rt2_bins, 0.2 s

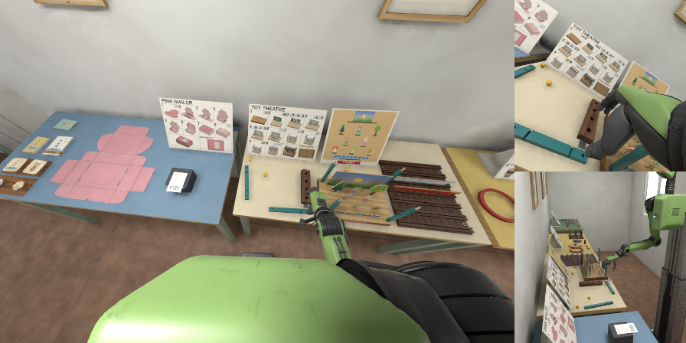R 395 -222 949, 22 2 -98, 97 -14 21, 71, tips 15 5 125, 24 91 125, 6 92 125, -10 40 66. Base. Camera 117 2 1683, 51 2 -86, 3 -100 0

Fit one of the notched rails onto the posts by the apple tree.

0 132 151 110 124 139 138 125 128 135 128 128 122 128 128 123 128 128 128 128 128 128 128
